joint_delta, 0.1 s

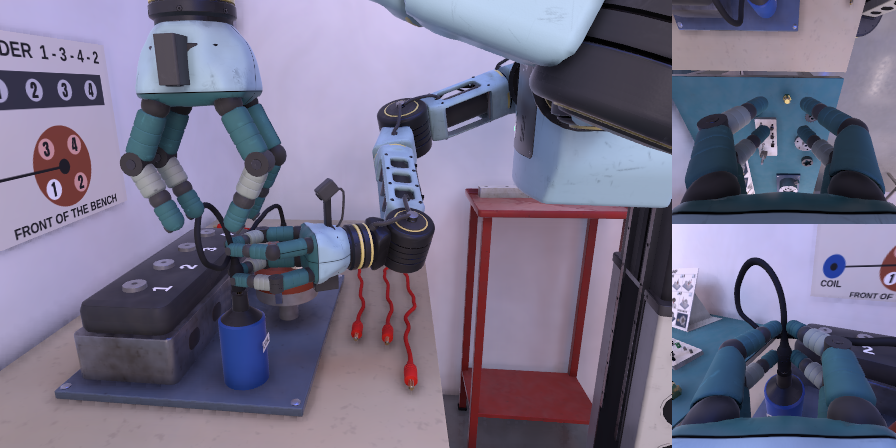R joints 74 -19 -116 79 -20 -72 -156, 456 273 172, 84 54 0, 54 -84 0, 3, tips 18 -9 132, 19 10 132, -19 13 130, -19 -13 130. L joints 91 86 -69 106 -84 111 -151, 389 432 280, 0 0 -100, -99 -13 0, 32, tips 19 24 131, 19 -24 131, -19 -24 131, -19 24 131. Torso joints 708. Base. Camera 201 746 366, 26 -93 -28, -96 -26 -2

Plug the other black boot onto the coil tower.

R492497493488498506507497t500529481i500460470m500465476r500534477 L500498499495499500497501t500500500i500500500m500500500r500500500 B500500500
